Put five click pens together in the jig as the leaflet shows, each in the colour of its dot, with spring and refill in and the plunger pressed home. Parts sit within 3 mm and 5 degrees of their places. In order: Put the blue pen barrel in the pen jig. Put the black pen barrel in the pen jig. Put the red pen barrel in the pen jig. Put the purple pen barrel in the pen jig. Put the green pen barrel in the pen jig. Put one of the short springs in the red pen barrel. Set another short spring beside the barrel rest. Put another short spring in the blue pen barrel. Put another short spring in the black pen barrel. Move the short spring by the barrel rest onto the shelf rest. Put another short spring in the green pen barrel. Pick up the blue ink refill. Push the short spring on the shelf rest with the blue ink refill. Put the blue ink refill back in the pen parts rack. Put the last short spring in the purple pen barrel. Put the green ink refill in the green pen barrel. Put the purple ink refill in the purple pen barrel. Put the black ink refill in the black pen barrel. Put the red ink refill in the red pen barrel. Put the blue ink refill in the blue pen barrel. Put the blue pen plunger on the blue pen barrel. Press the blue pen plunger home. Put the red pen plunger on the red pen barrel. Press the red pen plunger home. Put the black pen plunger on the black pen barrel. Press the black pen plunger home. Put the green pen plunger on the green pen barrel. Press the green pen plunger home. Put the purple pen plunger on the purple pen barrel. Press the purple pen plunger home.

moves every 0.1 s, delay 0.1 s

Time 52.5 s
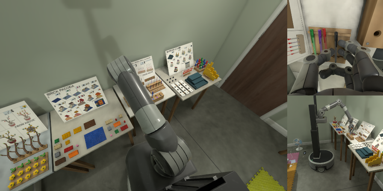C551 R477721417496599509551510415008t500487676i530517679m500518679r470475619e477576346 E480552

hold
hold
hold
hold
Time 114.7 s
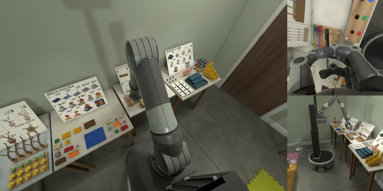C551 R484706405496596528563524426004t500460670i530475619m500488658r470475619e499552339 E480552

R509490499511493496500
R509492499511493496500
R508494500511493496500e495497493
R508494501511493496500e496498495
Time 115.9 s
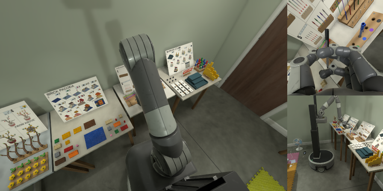C551 R497696406495573568587537467004t500460670i530475619m500488658r470475619e495549335 E480552

R519497499511493497500e502513515
R519497500511493496500
R517498500511493496500
R517499501511493497500
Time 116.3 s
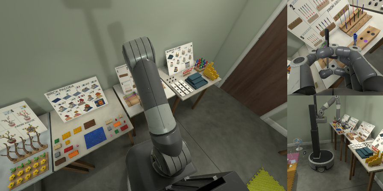C551 R505694406491561578591536482004t500460670i530475619m500488658r470475619e497554341 E480552

R518500503511493497500
R518500504511493497500
R518501504511493497500
R518502504511493497500e518528524
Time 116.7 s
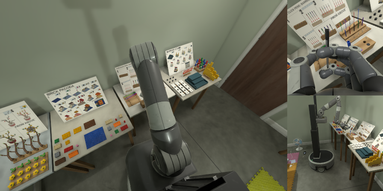C551 R513693408485549586594533498003t500461669i530475619m500488657r470475619e502563350 E480552

R518502504511493497500e519529523
R516502505511492496500e525527521
R517502505511492496500e536524518
R518501504511493497500e544522515
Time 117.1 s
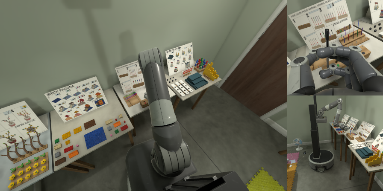C551 R520693410477536591595527513002t500461669i530475619m500487657r470475619e510574359 E480552

R518500505511493497500
R517499506511493497500t500503500m500503503
R517500506511492497500
R519501506511492497500t500504499m500504503
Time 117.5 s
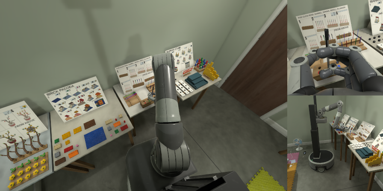C551 R527692412469522593595518527001t500462669i530475619m500487657r470475619e526583365 E480552

R522501509511493497500
R523501511511493496500m500500499e526522504
R524502515510493496500m500498499e525520502
R525504519509494497500t500501500e530518500
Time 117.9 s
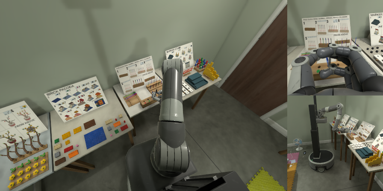C551 R534692415461510592592509538002t500465669i530475619m500490660r470475619e539592367 E480552

R524504523507495498500m500498499e526517499
R520505525505496498500e515516500
R512507523503498499500e504515502
R506508520
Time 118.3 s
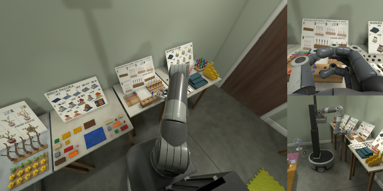C551 R545694426452500588588499548000t500466669i530475619m500488658r470475619e549600367 E480552

R502509518
R500509514
R499506508
hold
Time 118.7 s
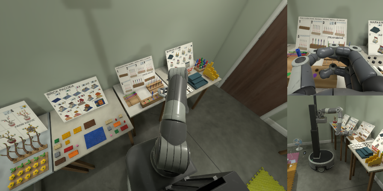C551 R547697433452499588588499548000t500466669i530475619m500488658r470475619e548605368 E480552

R500500500
hold
hold
hold
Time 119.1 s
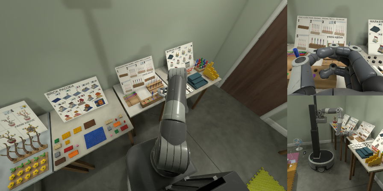C551 R547698434452500588588499548000t500466669i530475619m500488658r470475619e548606368 E480552

hold
hold
hold
R501483497497500497500
R501467495492500495500e474457497
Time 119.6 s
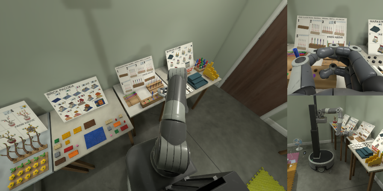C551 R547698434452501588588499548000t500466669i530475619m500488658r470475619e548606368 E480552

R499462496489500493500e459450494
R494467498487500492500e451453491
R488471498485500492500e445456487
R481474495485500492500e442460482
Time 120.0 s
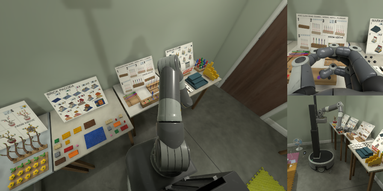C551 R546683432453521586588498548000t500466669i530475619m500488658r470475619e532586366 E480552

R472480492486500491500e442463477
R465486490486500491500e449462471
R464491489487500492500
R466493488488500493500
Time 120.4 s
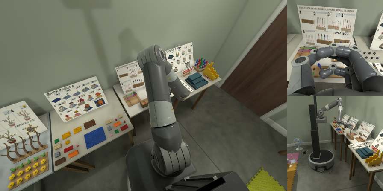C551 R535677429457541580587497549000t500466669i530475619m500488658r470475619e509569356 E480552

R470496490491500495500
R476498492493500496500e471490481
R487500495
hold
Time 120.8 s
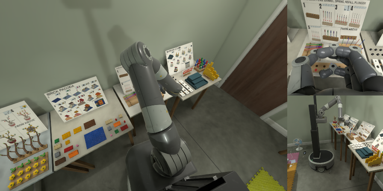C551 R521675424461556573587497549000t500466669i530475619m500488658r470475619e494561345 E480552

hold
hold
Ri500500501m500501500r500500501
Rt500492505i500506520m500512510r500506520
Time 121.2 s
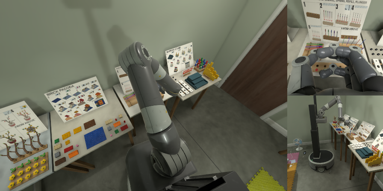C551 R521675424461556573587497549000t500466669i530475619m500488658r470475619e492561345 E480552

Rt500476510i500540554m500543524r500540554
Rt500458510i500606557m500578524r500606557
Rt500452504i500633523m500582512r500633523
Rt500467500i500606491m500563497r500606491
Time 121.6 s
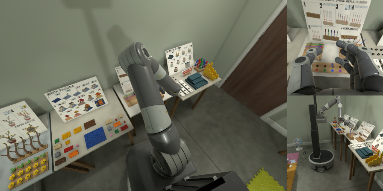C551 R521676424461556573587497549081t500438680i530537683m500542685r470537683e492561345 E480552

Rt500478496i500552480m500534493r500552480
Ri500519488r500519488
Ri500512491m500505498r500512491
R502500499499500500500t500498499i500509492r500509492
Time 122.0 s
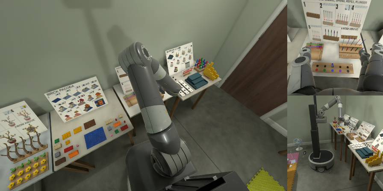C551 R521675424461556573587497549152t500409677i530615665m500589679r470615665e492561345 E480552

R509500491498500499500
R518501483496500498500i500504496r500504496
R525503476495500497500i500503497r500503497e505498500
R529504472494500496500i500503497r500503497e505500501
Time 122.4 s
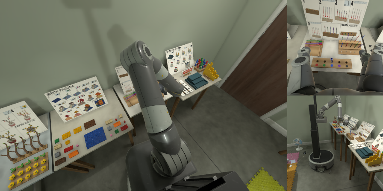C551 R527676419462560570587497549152t500408676i530620661m500590678r470620661e494560344 E480552

R530507471493500496500i500503497r500503497e507501504
R531510472492500496500i500503497r500503497e508504507
R532517474492500495500i500503497r500503497e509510512
R530523476492500495500i500503497r500503497e509516516
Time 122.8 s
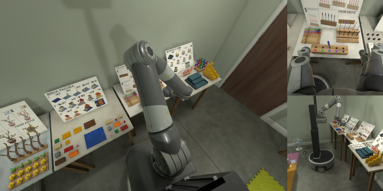C551 R540680406467569564587497549152t500408676i530618662m500590678r470618663e497560346 E480552

R525527480492500496500i500503497r500503497e507520517
R520529484493500496500r500504497e505523517
R516528489494500496500e504523516
R514526492495500497500e504522514
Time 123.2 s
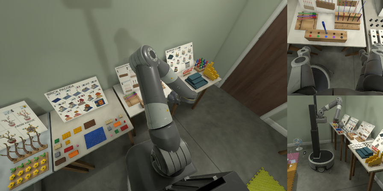C551 R551693398471578556587497550152t500408676i530616664m500590678r470617664e501569353 E480552

R511523495496500498500r500505496e504520511
R509518496497500498500r500505496
R504509498r500504496
hold
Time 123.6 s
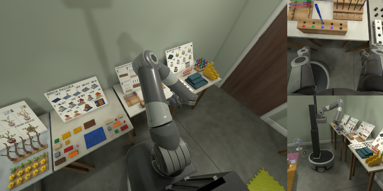C551 R555701395473581552586497550152t500408676i530616665m500590678r470623659e503577359 E480552

R500500500i500506495r500503497
Rr500503497
hold
Ri500505496
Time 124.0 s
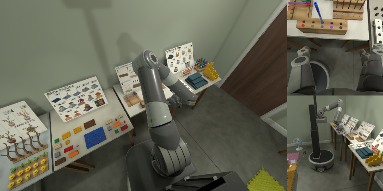C551 R555702396473581552587497550152t500408676i530618663m500590678r470621660e503577359 E480552

Ri500505496
Ri500505496r500503497
Ri500504496
E499500
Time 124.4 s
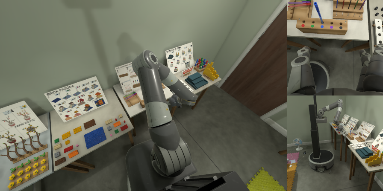C551 R555702396473581552587497550152t500408676i530623659m500590678r470620661e503577359 E480552

Ri500503497r500503497 E490500
E472501
Rr500503497 E448501
Rr500503497 E421502
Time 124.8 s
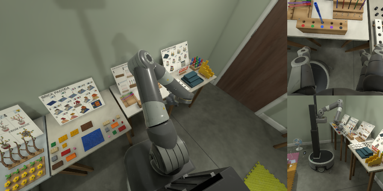C551 R545701399470581550583497556152t500408676i530622660m500590678r470618662e494577359 E476552

Ri500504496r500503497 E396503
Rr500503497 E373503
E355504
Rr500505496 E340504
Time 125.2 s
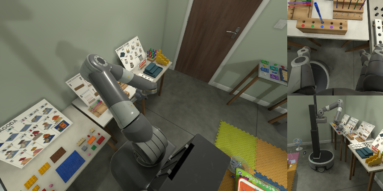C552 R466701401451581531550497587152t500408676i530622659m500590678r470616665e439577343 E450552

Ri500503498r500506495 E330504
E325504
Rr500505496 E326504
Rr500505496 E332504
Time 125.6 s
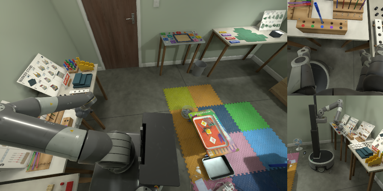C553 R361701334443581490478497597152t500408676i530624658m500590678r470619662e381577273 E407553

Rr500505496 E344504
Rr500503497 E359504
E379503
E402503
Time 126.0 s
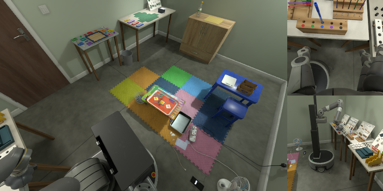C554 R329701225462581456422497562152t500408676i530625657m500590678r470623658e382576189 E368554

E429502
E457501
hold
hold
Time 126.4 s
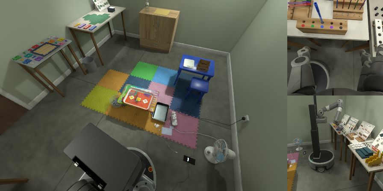C554 R339701174477581447407497536152t500408676i530625657m500590678r470624657e401576156 E351555

hold
hold
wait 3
E508501
E526501
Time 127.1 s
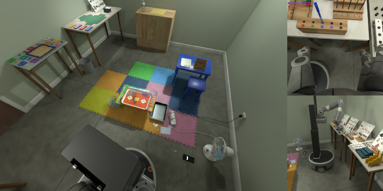C554 R340701171477581446406497534152t500408676i530625657m500590678r470624657e402576154 E350555

E551502
E578503
E604504
E627505
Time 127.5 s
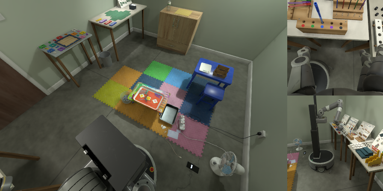C555 R330700211466581453417497555152t500408676i530625657m500590678r470624657e386576180 E364556

E646506
E661507
E670507
E674507
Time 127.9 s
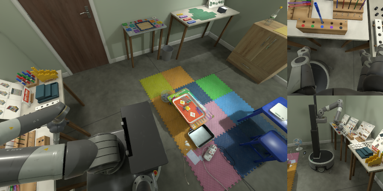C557 R350700317444581483466497594152t500408676i530625657m500590678r470624657e377576259 E400557

E672507
E664507
E651506
E634505
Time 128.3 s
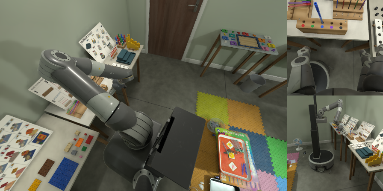C558 R447699398448581525539497592152t500408676i530625657m500590678r470624657e426575337 E443559

E613504
E587503
E559502
hold
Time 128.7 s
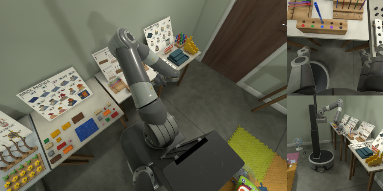C559 R528699405465581547577497563152t500408676i530625657m500590678r470624657e482575360 E471560

hold
hold
hold
hold
hold
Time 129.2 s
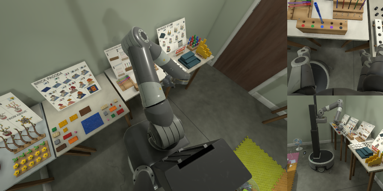C559 R541699402469581549582497557152t500408676i530625657m500590678r470624657e492575361 E475560

hold
B498500500
B490500500
B476500500
B463500500
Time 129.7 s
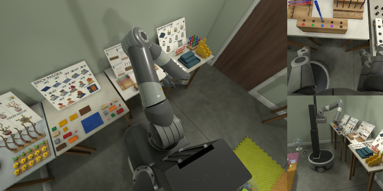C560 R541700401469582549582497557152t500408676i530625657m500590678r470624657e492575361 E475560

B452500500
B445500500
B441500500
B441500500
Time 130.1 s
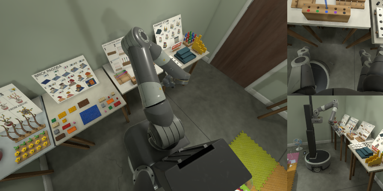C559 R541699402469581549582497557152t500408676i530625657m500590678r470624657e490575364 E475560

B443500500
B450500500
B459500500
B471500500
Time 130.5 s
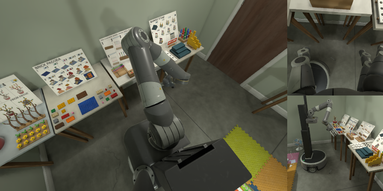C559 R541699402469581549582497557152t500408676i530625657m500590678r470624657e492575362 E475560

B485500500
hold
hold
hold
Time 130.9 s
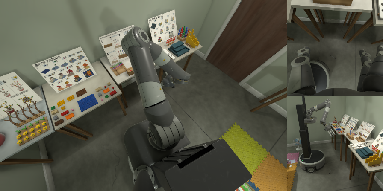C559 R541699402469581549582497557152t500408676i530625657m500590678r470624657e492575361 E475560

hold
hold
R500502500
R500505500e500505500
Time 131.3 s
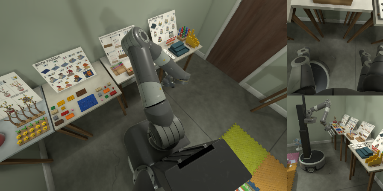C559 R541699402469581549582497557152t500408676i530625657m500590678r470624657e492575361 E475560

R500508500e500509500
R500511500e500512499
R500514500e500515499
R500517500e500518500
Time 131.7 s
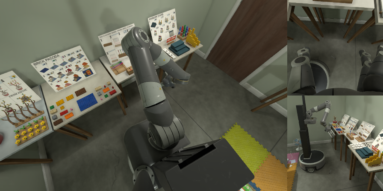C559 R541699402469581549582497557152t500408676i530625657m500590678r470624657e492575361 E475560

R500520500e501519501
R500524500e501522502
R500525500e501523502
R500522500e501521501
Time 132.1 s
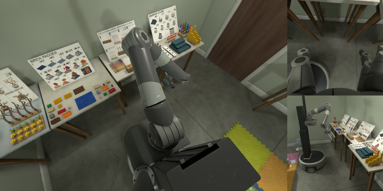C559 R541701402469581549582497557152t500408676i530625657m500590678r470624657e492575361 E475560

R500519500e500519500
R500518500e500519500
R500518500e500518499
R500520500e500520500
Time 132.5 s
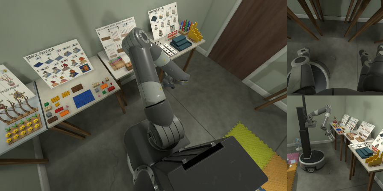C559 R541701402469581549582497557152t500408676i530625657m500590678r470624657e492576362 E475560

R500519499e500520500
R500518500e500519500
R500518500e500518500
R500518500e500518500
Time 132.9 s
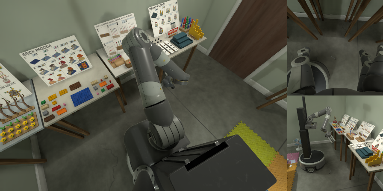C559 R541701402469581549582497557152t500408676i530625657m500590678r470624657e492575362 E475560

R500518500e500519500
R500519500e500519500
R500519500e501519500
R500519500e501519500
